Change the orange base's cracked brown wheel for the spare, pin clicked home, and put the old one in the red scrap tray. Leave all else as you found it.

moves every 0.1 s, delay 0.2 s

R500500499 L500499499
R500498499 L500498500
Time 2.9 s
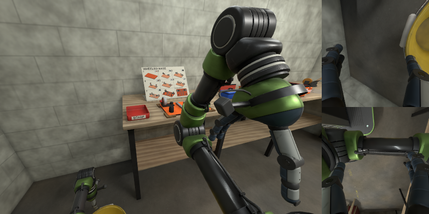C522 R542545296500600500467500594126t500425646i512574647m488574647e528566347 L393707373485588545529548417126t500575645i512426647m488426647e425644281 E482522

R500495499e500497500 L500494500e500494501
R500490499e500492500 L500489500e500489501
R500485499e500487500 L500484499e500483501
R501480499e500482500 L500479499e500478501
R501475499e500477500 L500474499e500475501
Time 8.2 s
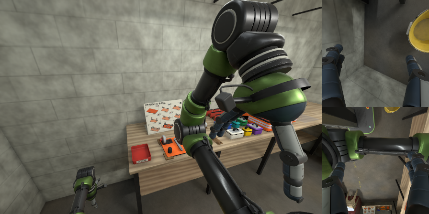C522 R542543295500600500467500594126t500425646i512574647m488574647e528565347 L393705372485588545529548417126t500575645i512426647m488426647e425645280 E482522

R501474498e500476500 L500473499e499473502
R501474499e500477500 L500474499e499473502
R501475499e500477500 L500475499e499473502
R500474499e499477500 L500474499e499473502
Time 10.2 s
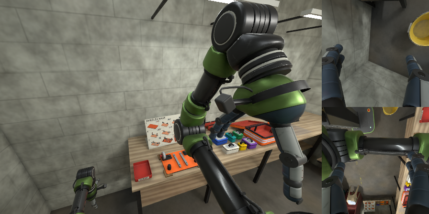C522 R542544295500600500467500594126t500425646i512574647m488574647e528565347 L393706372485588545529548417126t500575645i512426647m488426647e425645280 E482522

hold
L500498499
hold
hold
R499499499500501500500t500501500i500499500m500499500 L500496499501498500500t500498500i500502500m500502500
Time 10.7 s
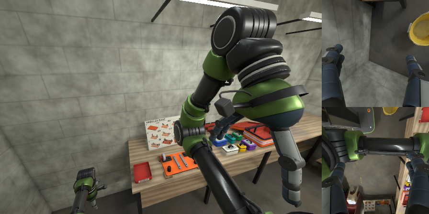C522 R542545295500600500467500594126t500425646i512574647m488574647e528566347 L393707372485588545529548417126t500575645i512426647m488426647e425644280 E482522

R498500499499503499500t500510500i500490500m500490500 L501495499502496500500t500490500i500510500m500510500
R497502501497506498500t500512500i500488500m500488500 L502492500504492499500t500488500i500512500m500512500
R495504502496510497500t500511500i500489500m500489500 L503490500505488499500t500489500i500511500m500511500
R492506504494515496500t500510499i500490499m500490499 L504485500507482498500t500489500i500511500m500511500
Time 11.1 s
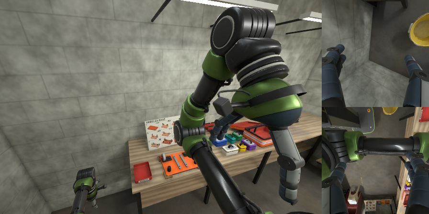C522 R542545295501600499469501595121t500430646i512568647m488568647e528566347 L393706373483587546532549419121t500570646i512432647m488432647e425644280 E482522

R490508506491520494500t500511500i500489500m500489500 L506481498509478496500t500489500i500511500m500511500
R487510507488526491500t500511500i500489500m500489500 L508476494511473494500t500489500i500511500m500511500
R484512507485530487500t500512500i500488500m500488500 L512472489511469492500t500489500i500511500m500511500
R481513506483532484500t500511500i500489500m500489500 L516469484511466489500t500489500i500511500m500511500
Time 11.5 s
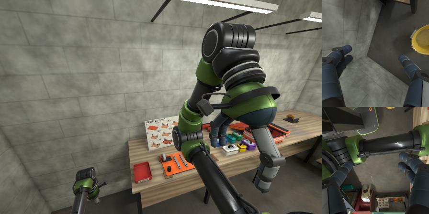C522 R539547297506599490488511599093t500444646i512555647m488555647e527572347 L394701373475584549550554432093t500556646i512446647m488446647e427648276 E482522

R480513506481533482500t500511500i500489500m500489500 L521468479511465486500t500489500i500511500m500511500
R479513505480532480500t500511500i500488500m500488500 L525467472510465484500t500489500i500512500m500512500
R478512504479532479500t500512500i500488500m500488500 L530467467508466481500t500489500i500512500m500512500
R476511503479530478500t500512500i500488500m500488500 L534466462506468479500t500488500i500512500m500512500
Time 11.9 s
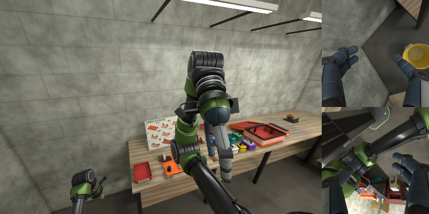C522 R533552299517592465530529591068t500457646i512542647m488542647e526588346 L400690367466581548578552467068t500543646i512458647m488458647e430654267 E482522

R475510503478529477500t500512500i500488500m500488500 L536466458505470478500t500496499i500503499m500503499
R473510505477527476500t500506500i500496500m500496500 L537468457503474478500t500486497i500510498m500510498
R471510506476527475500t500509498i500493499m500493499 L537470458502477479500t500497499i500502499m500502499
R469510507476525474500t500504500i500496500m500496500 L535474461500481480500t500489498i500509499m500509499
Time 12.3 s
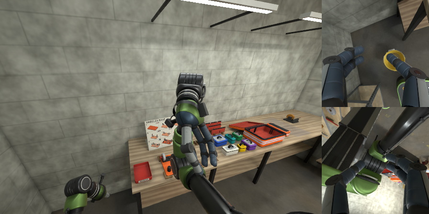C522 R524555300523573435568535564040t500471646i512528647m488528647e525604342 L412678354469585542595532504047t500532646i512469647m488469647e434661256 E482522

R468510508475524474500t500508498i500494499m500494499 L531477464500485482500t500503501i500500501m500500501
R467511509475523473500t500516494i500487496m500487496 L526481470499489485500
R466512511474523473500t500503499i500497499m500497499 L521485475499492489500
R464514513474521473500t500507498i500493498m500493498 L515490483499494492500t500502501
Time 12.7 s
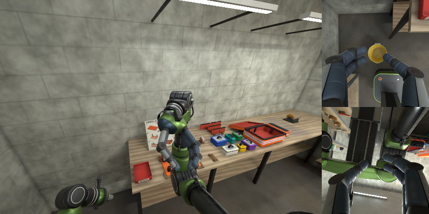C522 R513558302518542411593523530028t500478645i512523646m488523646e526619336 L424670341481591537596509526034t500526644i512474646m488474646e438664247 E482522

R463517515473521473500t500491504i500505502m500505502 L509493488499496495500
R462520517473520472500
R461524519472519472500 L502498497
R461528521472519472500t500497501
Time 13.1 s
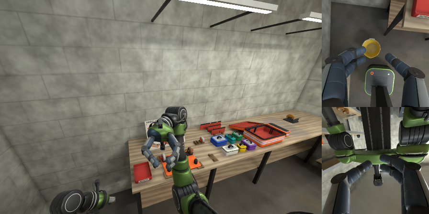C522 R500563307502507400600494502019t500482644i512518645m488518645e527632327 L429666335487593535594501533040t500529646i512473647m488473647e439666243 E482522

R461531522472518472500
R461535523472518472500
R462539524472518472500
R463545524471518472500
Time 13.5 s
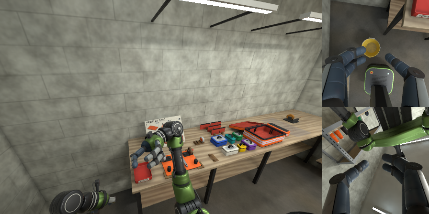C522 R485572315477477405590458489028t500477646i512522646m488522646e530644317 L430666335487593535594500533040t500529646i512473647m488473647e439666243 E482522

R465550524471518472500
R468556524471517472500
R471560523471517472500
R474566522471517472500
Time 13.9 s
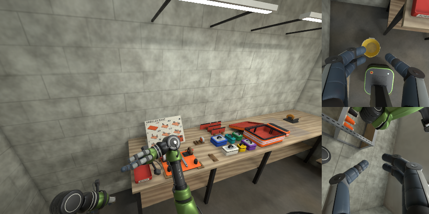C522 R471587324448459425568427493028t500477646i512522646m488522646e533653305 L430666335487593535594500533040t500529646i512473647m488473647e439666243 E482522

R477571520472518472500
R482576516472518472500
R486580512473517472500
R491582508473517472500
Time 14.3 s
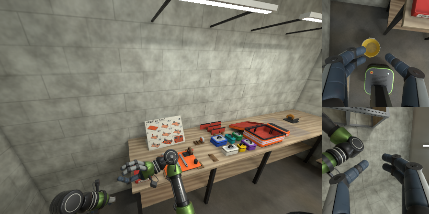C522 R462607332424459450543410509028t500477646i512522646m488522646e537660293 L430666335487593535594500533040t500529646i512473647m488473647e439666244 E482522

R496582505474517472500
R501580501477516474500
R505575498479515476500
R507566496482513479500
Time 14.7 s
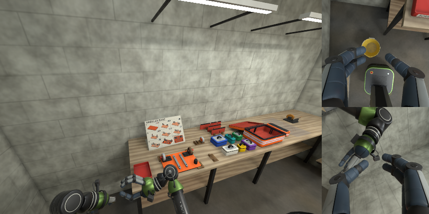C522 R457640337404480482512408537028t500477646i512522646m488522646e541666280 L430666335487593535594500533040t500529646i512473647m488473647e439666244 E482522

R509556495485511482500
R509544495489508486500
R508533495492506489500
R505521496495504493500
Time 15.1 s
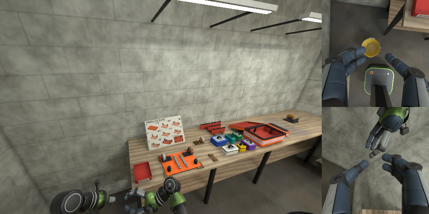C522 R459664337400503499497416555028t500477646i512522646m488522646e545668270 L430666336487593535594500533040t500529646i512473647m488473647e439666244 E482522

R503512497497502496500
R501507498498501497500
R501505498499501498500
hold
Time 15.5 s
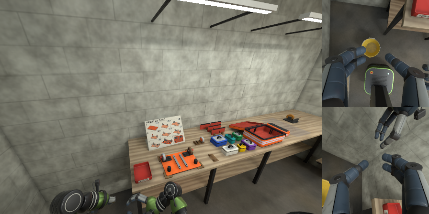C522 R461672336401511503493420560028t500477646i512522646m488522646e546668266 L430666336487593535594500533040t500529646i512473647m488473647e439666244 E482522

hold
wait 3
R501499498 L500499498
hold
hold
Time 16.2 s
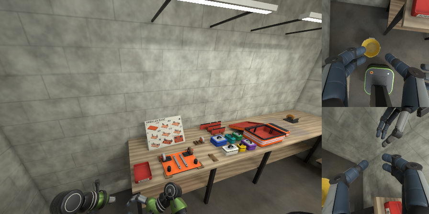C522 R461673336401513504492421561028t500477646i512522646m488522646e546668265 L430666336487593535594500533040t500529646i512473647m488473647e439666244 E482522

hold
hold
B501499500
B502495500
B505489500
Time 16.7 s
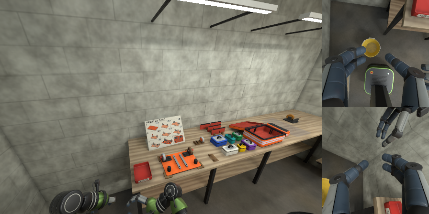C522 R461673336401513504492421561028t500477646i512522646m488522646e547669265 L430666335487593535594500533040t500529646i512473647m488473647e439666244 E482522

B508483500
B510477500
L503500501500500500500 B512471499
B515466499
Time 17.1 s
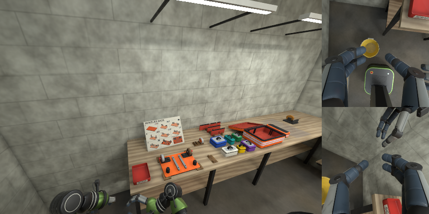C522 R462673336401513504492421561028t500477646i512522646m488522646e546669265 L430666336487593535594500533040t500529646i512473647m488473647e439666244 E482522

L502499499 B518461499
B520457500
B522452500
B523448499
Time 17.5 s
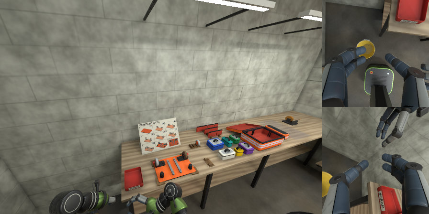C522 R461673336401513504492421561028t500477646i512522646m488522646e545669264 L430666336488593535594500533040t500529646i512473647m488473647e437666242 E482522

B525444499
B526441499
B528438499
B529436499
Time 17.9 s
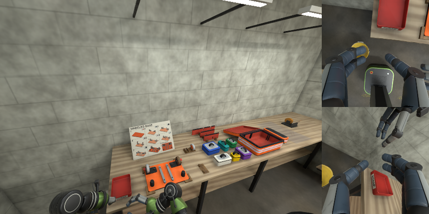C522 R461673336401513504492421561028t500477646i512522646m488522646e544669263 L430666336488593535594500533040t500529646i512473647m488473647e437666242 E482522

B530435499
B530433499
B530432499
B530432499
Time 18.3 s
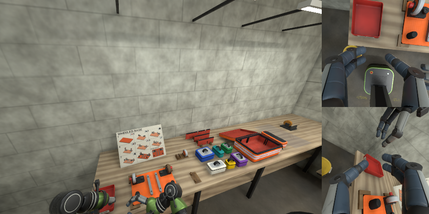C522 R461673336401513504492421561028t500477646i512522646m488522646e544669262 L430666335488593535594500533040t500529646i512473647m488473647e436666241 E482522

B530433499
B530433499
B530434499
B529436499
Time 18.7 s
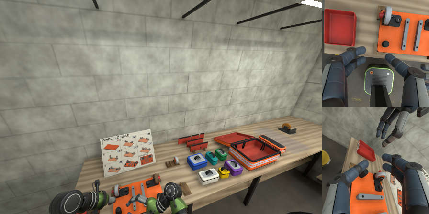C522 R461673336401513504493421561028t500477646i512522646m488522646e543669262 L429666335487593535594500533040t500529646i512473647m488473647e436666241 E482522

B528439499
B526441499
B525444499
B523448499
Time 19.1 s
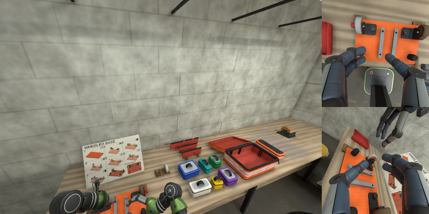C522 R461673336401513504493421561028t500477646i512522646m488522646e544668262 L429666335487593535594500533040t500529646i512473647m488473647e436666241 E482522

B521453500
B519457500
B518462499
B515467499
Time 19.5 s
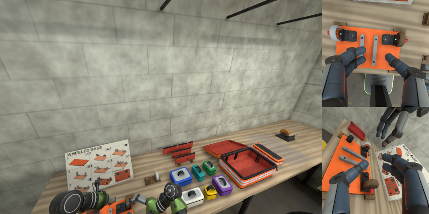C522 R461673335401512504493421561028t500477646i512522646m488522646e544668263 L429666335487593535594500533040t500529646i512473647m488473647e436666241 E482522

B512472500
B510477500
B508483500
B505489500
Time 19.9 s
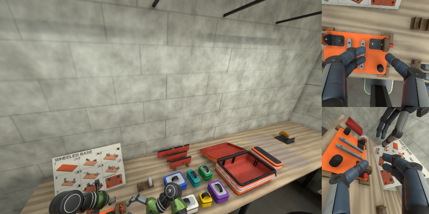C522 R461673335401512504493421561028t500477646i512522646m488522646e545668263 L429666335487593535594500533040t500529646i512473647m488473647e437666242 E482522

hold
hold
hold
hold
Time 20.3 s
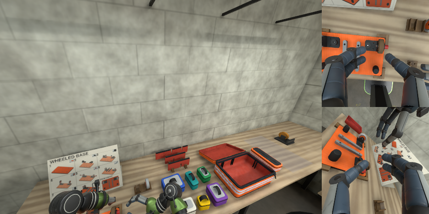C522 R461673335401512504493421561028t500477646i512522646m488522646e546668264 L429666335487593535594500533040t500529646i512473647m488473647e438666243 E482522

hold
hold
E505505
E526526
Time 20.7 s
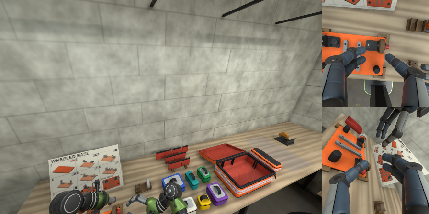C522 R461673336401513504492421561028t500477646i512522646m488522646e547669265 L430666335488593535594500533040t500529646i512473647m488473647e439666244 E482522

E556557
E585587
E598601
E592594
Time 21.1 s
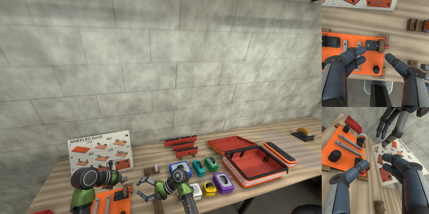C530 R476670341402513517501421561028t500477646i512522646m488522646e551665259 L445663345492593536598500520040t500529646i512473647m488473647e442663252 E489530

E565566
hold
hold
hold
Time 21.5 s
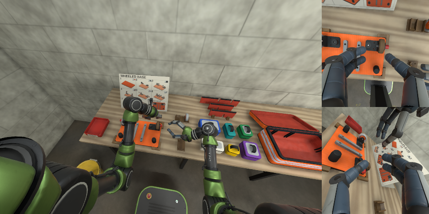C551 R518662346415513551522421557028t500477646i512522646m488522646e559658243 L490655361506593537599500484040t500529646i512473647m488473647e454655276 E510551

hold
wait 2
R500505502499499500500 L502507500499500500500t500499500i500501500m500501500
R499512507498497501500 L505515502497500501500
R499522514496494502500 L509524504495500501500
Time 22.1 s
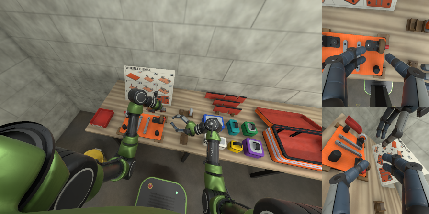C553 R521662346416513553524421556028t500477646i512522646m488522646e559657242 L493655362507593537598500481040t500529646i512473647m488473647e455655278 E512553

R499531521494492503500 L511528506495500501500
R499540527492490503500 L511531506494500501500
R498544530491489504500 L511530505495501501500
R497543528492489503500 L509525504496501501500
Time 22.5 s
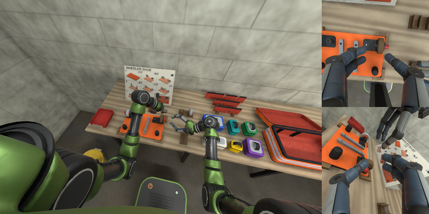C553 R521669351413513548522424561028t500477646i512522646m488522646e561656250 L496662363506595532598500481038t500528646i512473647m488473647e456655278 E512553

R495538524493491503500 L507518502497500500500
R490529518494494501500 L503510501498500500500
R486521512496496500500
R484514507 L500500499
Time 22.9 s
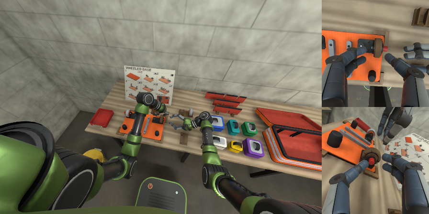C553 R519684360407512535517431570028t500477646i512522646m488522646e563651268 L499671364505596526598500481038t500528646i512473647m488473647e457654278 E512553

R485509504499499500500
R489504501
hold
hold
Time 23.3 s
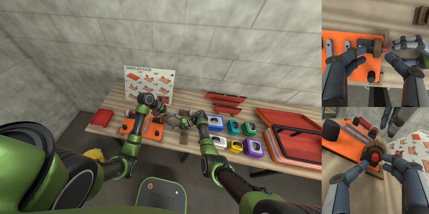C553 R515690364406513530515434573028t500477646i512522646m488522646e562647277 L500673365505597526598500481038t500528646i512473647m488473647e457654278 E512553

hold
R497500500
R493500501500500499500
R490500502
R491499502
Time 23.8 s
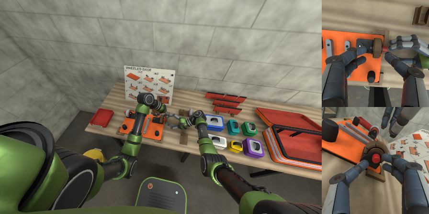C553 R513691364406513530515434574028t500477646i512522646m488522646e562646277 L500673365505597526598500481038t500528646i512473647m488473647e457654279 E512553

R494499501
hold
hold
Rt500505500i500497500m500497500
